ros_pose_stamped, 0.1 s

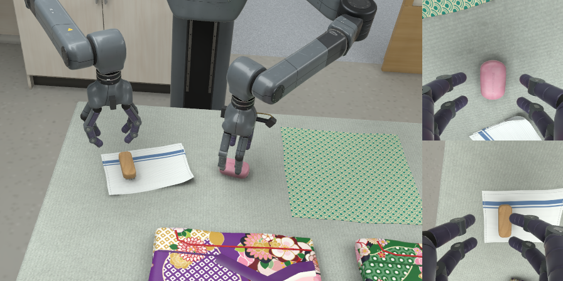R 662 -232 125, 1 0 -100, -30 95 0, 55, tips 22 -37 176, 22 37 176, -22 37 176, -22 -37 176. L 645 105 65, 0 0 -100, 96 -27 0, 87, tips 22 53 176, 22 -53 176, -22 -53 176, -22 53 176. Camera 1732 -28 1034, -76 4 -65, -1 100 8
right_pose: {position: {x: 0.6617, y: -0.2324, z: 0.1255}, orientation: {x: -0.150, y: 0.989, z: -0.001, w: 0.005}}
right_gripper: {position: 0.0550}
right_thumb: {thumb_x: 0.0220, thumb_y: -0.0371, thumb_z: 0.1756}
right_index: {index_x: 0.0221, index_y: 0.0371, index_z: 0.1758}
right_middle: {middle_x: -0.0221, middle_y: 0.0371, middle_z: 0.1756}
right_ring: {ring_x: -0.0221, ring_y: -0.0370, ring_z: 0.1760}
left_pose: {position: {x: 0.6451, y: 0.1048, z: 0.0654}, orientation: {x: -0.796, y: -0.605, z: 0.000, w: 0.002}}
left_gripper: {position: 0.0871}
left_thumb: {thumb_x: 0.0218, thumb_y: 0.0533, thumb_z: 0.1756}
left_index: {index_x: 0.0221, index_y: -0.0530, index_z: 0.1761}
left_middle: {middle_x: -0.0221, middle_y: -0.0530, middle_z: 0.1761}
left_ring: {ring_x: -0.0221, ring_y: 0.0530, ring_z: 0.1760}

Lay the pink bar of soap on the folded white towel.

right_pose: {position: {x: 0.6494, y: -0.2734, z: 0.1472}, orientation: {x: -0.150, y: 0.989, z: -0.001, w: 0.002}}
right_gripper: {position: 0.0553}
right_thumb: {thumb_x: 0.0220, thumb_y: -0.0364, thumb_z: 0.1755}
right_index: {index_x: 0.0221, index_y: 0.0372, index_z: 0.1758}
right_middle: {middle_x: -0.0221, middle_y: 0.0372, middle_z: 0.1755}
right_ring: {ring_x: -0.0221, ring_y: -0.0372, ring_z: 0.1759}
left_pose: {position: {x: 0.6454, y: 0.1047, z: 0.0471}, orientation: {x: -0.796, y: -0.605, z: -0.001, w: 0.001}}
left_gripper: {position: 0.0875}
left_thumb: {thumb_x: 0.0218, thumb_y: 0.0535, thumb_z: 0.1756}
left_index: {index_x: 0.0221, index_y: -0.0531, index_z: 0.1760}
left_middle: {middle_x: -0.0221, middle_y: -0.0529, middle_z: 0.1761}
left_ring: {ring_x: -0.0221, ring_y: 0.0530, ring_z: 0.1759}
